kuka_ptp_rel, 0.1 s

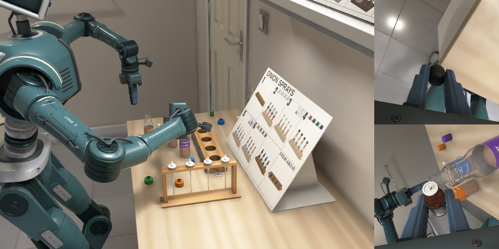R joints 60 50 -72 98 -47 51 -158, 448 -62 981, -6 92 -39, -9 -40 -91, 23. L joints 96 72 -107 130 -96 80 -105, 335 274 933, 0 0 -100, 27 -96 0, 21. Torso joints 414. Base. Camera 301 -1313 1575, 14 89 -44, 98 -17 -4

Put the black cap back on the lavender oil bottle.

R: PTP_REL {A1 1.18, A2 0.41, A3 0.08, A4 1.41, A5 -1.15, A6 -0.80, A7 1.32}
R: GRIP(0.3)
L: PTP_REL {A1 0.01, A2 0.05, A3 0.00, A4 0.04, A5 -0.01, A6 0.00, A7 -0.01}
L: GRIP(0.3)
